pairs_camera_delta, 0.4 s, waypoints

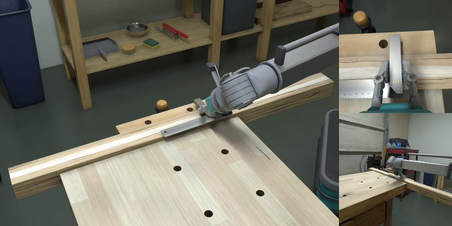R 104 -12 1147, -30 20 93, 90 -27 34, 19. Camera 725, -1 -79 -61

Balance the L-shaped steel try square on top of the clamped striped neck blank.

position x=+0 y=+2 z=+2 rotation rx=-0.2 ry=+0.0 rz=+0.1 grip=-19
